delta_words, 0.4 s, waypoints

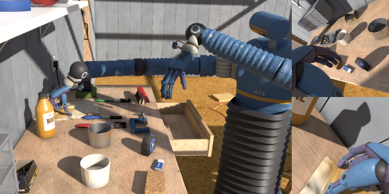R -396 568 1256, 0 100 0, -95 0 -30, 46, tips 14 -3 142, 15 82 141, 7 34 81, -9 31 71. L 127 356 1042, 0 100 0, 64 0 77, 116, tips 15 27 139, 23 -111 142, 6 -111 142, -10 -112 137. Camera 742, 1 35 94, 100 -3 0

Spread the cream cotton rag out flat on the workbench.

R left 3 down 3 tipaway 0 open 18t499490497i500518500m499500500r500500500 L right 0
